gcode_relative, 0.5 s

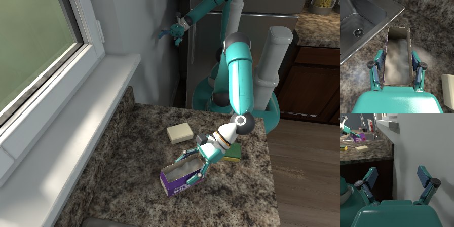R 389 -53 155, 34 94 -7, 94 -33 11, 96. L 184 681 91, 66 50 -57, 60 -80 0, 65. Camera 153 1002 688, 15 -68 -72, -98 -19 -3

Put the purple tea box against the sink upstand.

T2 G91 G1 X86.1 Y-8.3 Z2.0 A1.8 B-2.3 C17.9 S60.0
